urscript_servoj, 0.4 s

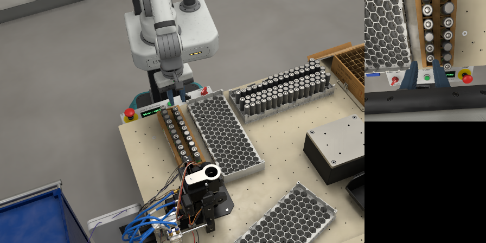R joints 2 17 119 1 44 -10, 499 -16 108, 0 1 -100, 14 -99 -1, 26. Torso joints 430. Camera 1484 -107 1144, -65 6 -76, 21 97 -9
servoj([0.0386, 0.3029, 2.0707, 0.0089, 0.7709, -0.1812])
rq_move(194)
set_torso([0.430])

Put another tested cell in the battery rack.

servoj([0.0617, 0.3682, 2.0895, 0.0010, 0.6859, -0.1991])
